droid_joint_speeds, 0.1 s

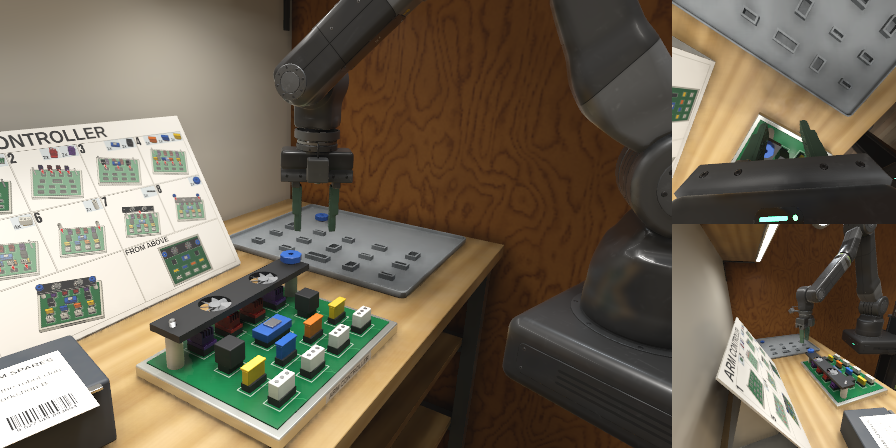R joints -30 40 93 0 47 64, 497 182 122, 0 0 -100, -56 -83 0, 44. Torso joints 486. Base. Camera -105 638 375, 73 -61 -32, -63 -78 4

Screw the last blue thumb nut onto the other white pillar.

[0.34, 0.07, -0.03, -0.03, -0.01, -1.03, 0.60, 0.000, 0.000, 0.000, 0.00]
